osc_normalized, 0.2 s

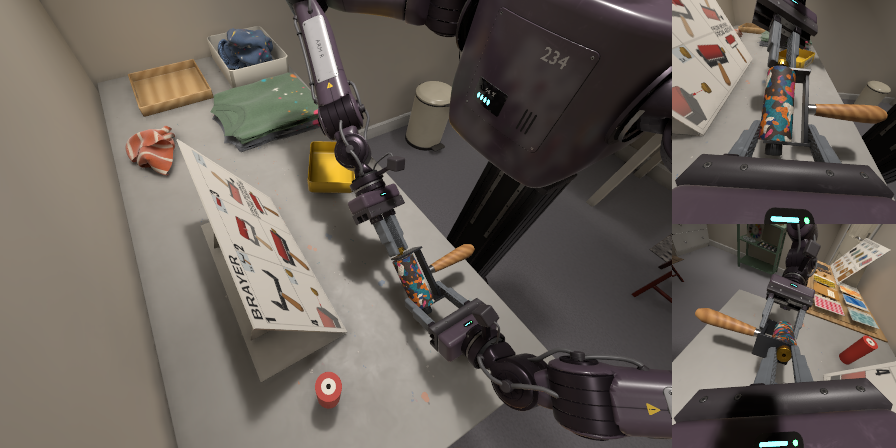R 331 37 138, 1 87 -50, 91 20 36, 20. L 320 135 83, -1 -91 -42, -100 0 0, 65. Camera 604 258 669, -30 -50 -81, -87 49 1

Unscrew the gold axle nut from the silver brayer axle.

[0.000, -0.002, -0.004, 0.004, -0.392, 0.222, 0.99, 0.000, 0.000, 0.000, 0.000, 0.000, 0.000, 0.55]
